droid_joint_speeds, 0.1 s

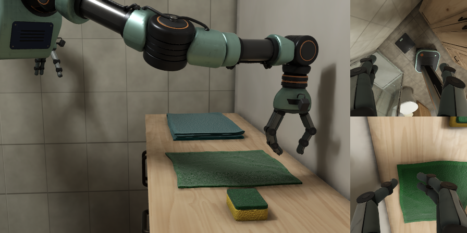R joints 12 65 62 -116 92 17, 394 -682 88, -3 3 -100, -74 67 5, 40, tips 0 -32 146, 12 25 147, -12 25 147. L joints -25 136 122 -62 45 -59, 411 360 216, 0 0 -100, 0 -100 0, 126, tips 0 75 145, 12 -74 147, -12 -74 147. Torso joints 818. Camera -521 -1102 348, 75 64 -19, 65 -76 0

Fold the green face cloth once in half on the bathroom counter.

[0.00, 0.00, 0.00, 0.00, 0.00, 0.00, 0.76, 0.000, 0.110, -0.010, 0.000, -0.077, -0.010, 0.000, -0.077, -0.010, 0.00, 0.00, 0.00, 0.00, 0.00, 0.00, 0.00, 0.000, 0.000, 0.000, 0.000, 0.000, 0.000, 0.000, 0.000, 0.000, 0.000]
